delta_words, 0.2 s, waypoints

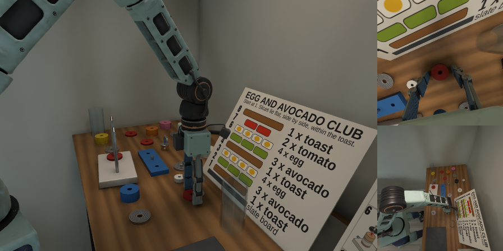R 13 429 675, 0 100 0, 30 0 -95, 68. Base. Camera 452, 0 34 94, 100 -1 0

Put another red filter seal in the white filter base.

R right 0 tipaway 0 close 30
